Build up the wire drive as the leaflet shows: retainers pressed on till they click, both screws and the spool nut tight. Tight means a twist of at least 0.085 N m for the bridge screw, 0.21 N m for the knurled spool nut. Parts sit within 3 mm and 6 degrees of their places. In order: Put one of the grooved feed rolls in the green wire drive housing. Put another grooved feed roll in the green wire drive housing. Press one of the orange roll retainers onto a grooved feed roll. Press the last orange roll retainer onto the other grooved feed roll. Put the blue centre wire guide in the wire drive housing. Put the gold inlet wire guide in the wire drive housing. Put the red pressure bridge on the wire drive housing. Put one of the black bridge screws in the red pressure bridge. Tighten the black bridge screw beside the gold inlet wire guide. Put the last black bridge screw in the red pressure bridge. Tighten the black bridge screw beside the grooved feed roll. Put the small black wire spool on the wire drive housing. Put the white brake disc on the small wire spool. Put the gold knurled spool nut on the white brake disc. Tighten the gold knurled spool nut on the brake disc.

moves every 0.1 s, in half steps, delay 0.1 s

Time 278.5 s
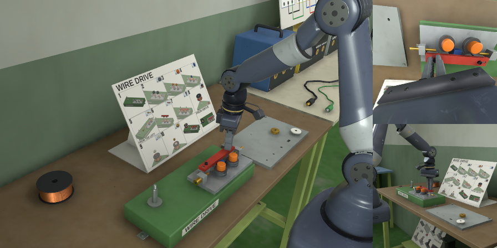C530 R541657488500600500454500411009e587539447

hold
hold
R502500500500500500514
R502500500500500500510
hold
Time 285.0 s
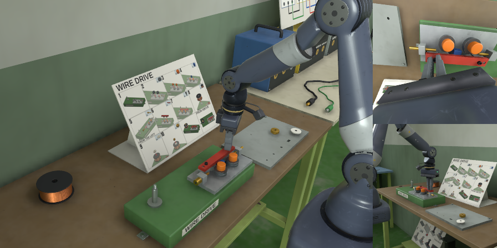C530 R540657488500600500455500411009e586539448

hold
hold
R504500500500498500514
R504500500500498500509
R502498500
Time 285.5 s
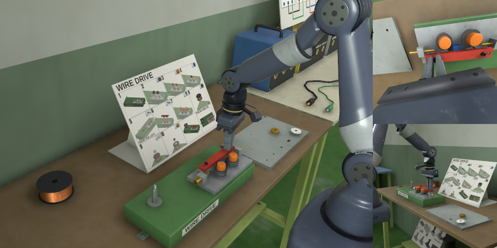C530 R541657488500600500451500413017e586539448

R500498500
R500498500500492500500
R502500500500450500500
R502500500502406500500
R500500498502384500500
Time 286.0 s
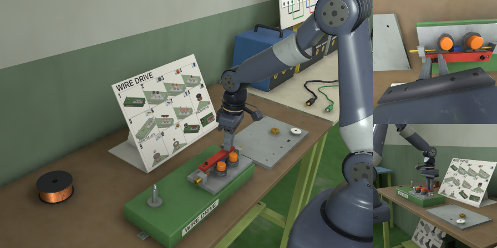C530 R541657488500600500475500403018e586539448

R500498498500382500500
R502498500500382500500
R502498500500382500500
R502500500500380500500
R502500500500380500500
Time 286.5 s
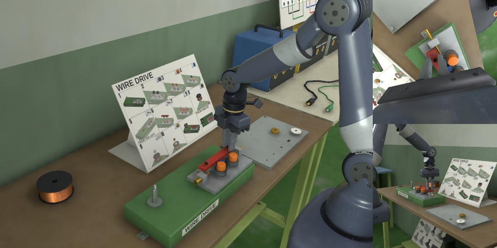C530 R541657488500600500576500435018e587539447

R502500500500382500500
R502498500500382500500
R502498500500380500500
R500498500500380500500
R500500500500380500500
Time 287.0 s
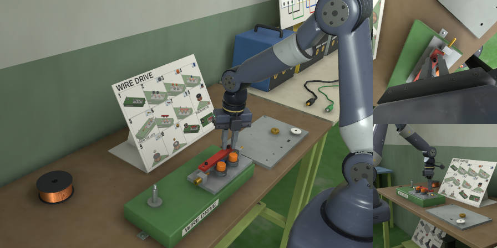C530 R541657488500600500592500540018e587539447

R502500500500380500500
R502498500500380500500
R502498498502378500500
R500500498502380500500
R500500500500382500500
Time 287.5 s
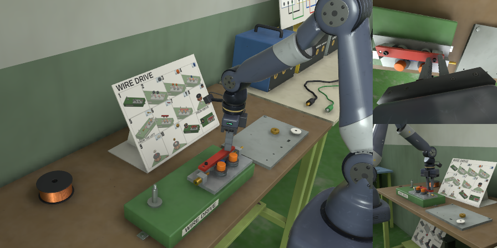C530 R541657488500600500503500600018e587539447

R502498500500380500500
R502498500500380500500
R502498500500380500500
R502500500500382500500
R502500500502382500500
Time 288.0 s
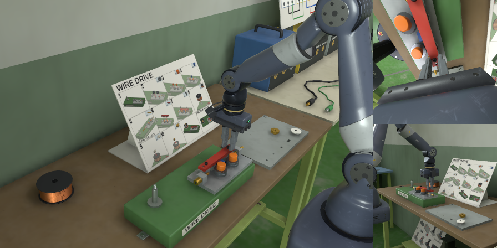C530 R541657488500600500411500546018e586539448

R502500500502380500500
R500498500500380500500
R500498500500390500482
R502500500500430500500
R502500500500474500500
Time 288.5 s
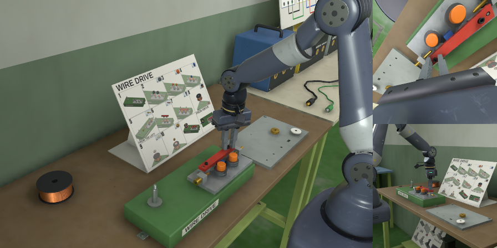C530 R541657488500600500416500446012e586539447

hold
R502500500500510500500
R502500500500552500500
R502500500500594500500
R502500500500614500500
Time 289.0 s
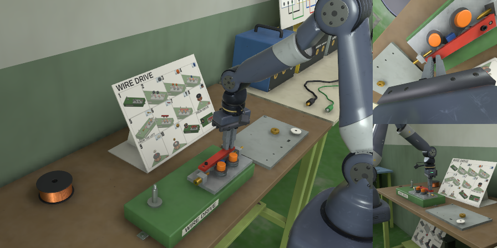C530 R541657488500600500406500465009e586539448

R502500500500618500500
R502500500500618500500
R502500500500620500500
R500500500500620500500
R500500500500620500500
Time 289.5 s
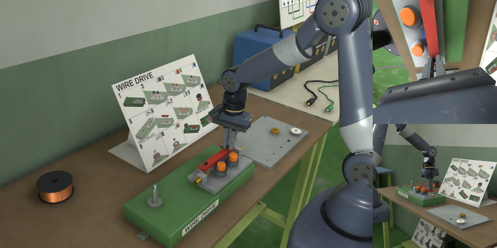C530 R541657488500600500428500569009e586539448

R500500500500618500500
R500500500500618500500
R500500502500620500500
R500498502500618502500
R500500502502620502500
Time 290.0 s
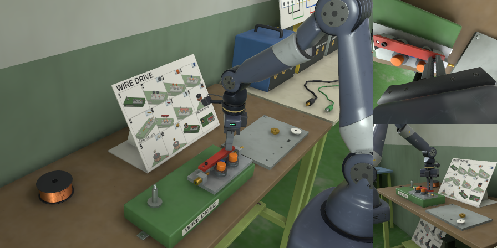C530 R541657488500600500531500595009e586539448

R500500502500618500500
R500500502500618500500
R502498502500620500500
R502498502502620500500
R502498502502618500500
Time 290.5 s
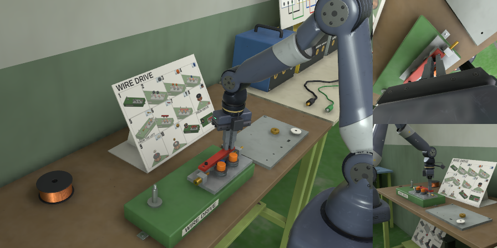C530 R541657487500600499599500513009e586539447

R502498502500618500500
R502498502500618500500
R502498502502620500500
R502498502502620500500
R504498502500620500500
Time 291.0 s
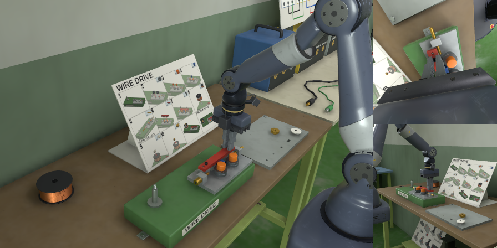C530 R540657487500600500555500416009e586539448

R504498502500618500500
R504498502500620500500
R504498502500610500500
R504498500500570500500
hold
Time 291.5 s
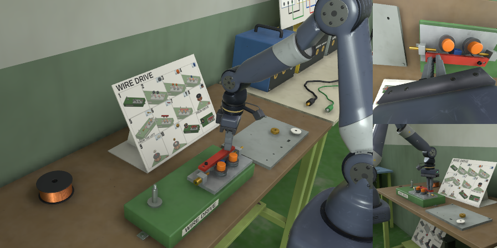C530 R540657488499600500455500411009e586539448

hold
hold
R504498500500500498515
R504498500500500498510
hold
